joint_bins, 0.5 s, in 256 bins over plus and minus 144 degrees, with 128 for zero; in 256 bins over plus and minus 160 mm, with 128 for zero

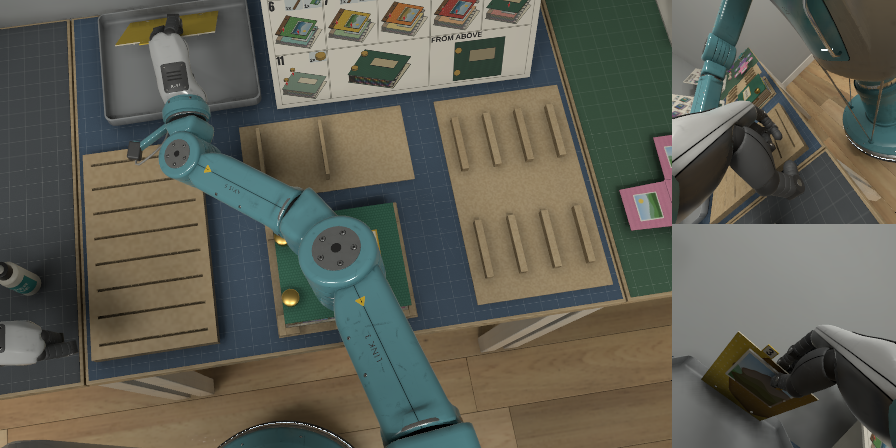R joints 87 -7 -100 41 -21 -51 114, 797 24 101, 81 2 -58, 58 1 81, 0, tips 15 40 124, 22 53 125, 3 53 125. L joints 113 82 -103 135 114 -58 -44, 345 227 94, 0 0 -100, -1 100 0, 23, tips 16 -20 106, 17 -73 107, 6 -44 74. Torso joints 206. Base. Camera 199 -143 979, 29 -4 -95, -14 -99 0

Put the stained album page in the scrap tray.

128 128 128 128 128 128 128 19 125 106 137 130 146 135 128 139 132 128 128 128 128 128 128 128 62 128 128 128 128 128 128 128 128 128 128 128 128 128
